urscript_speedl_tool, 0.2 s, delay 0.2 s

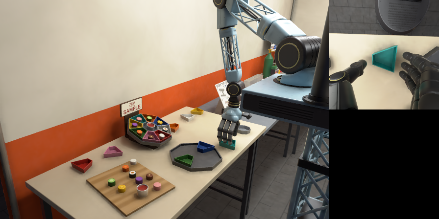R 377 656 1369, -2 100 -2, -62 -3 -78, 95, tips 0 -60 176, 30 58 178, 0 58 178, -30 57 178. Camera 717, 0 34 94, 100 -1 0

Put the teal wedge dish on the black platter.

speedl(in_tool([0.002, 0.000, 0.056, 0.00, 0.00, 0.00]), a=5)
rq_move(95)
set_thumb([0.000, 0.000, 0.000])
set_index([0.000, 0.000, 0.000])
set_middle([0.000, 0.000, 0.000])
set_ring([0.000, 0.000, 0.000])
